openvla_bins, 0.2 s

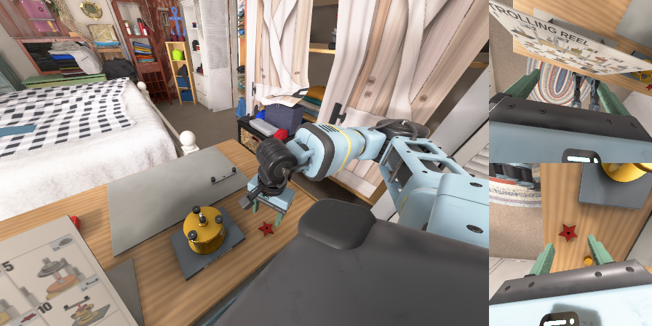R 65 152 479, -1 77 64, -82 -37 44, 64. L -426 148 79, 0 77 63, 75 -42 51, 110. Base. Head -42 39. Camera 503, 0 -78 -63

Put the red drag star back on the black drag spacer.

132 142 140 128 130 130 147 128 128 128 128 128 128 255 128 128 128 128 128
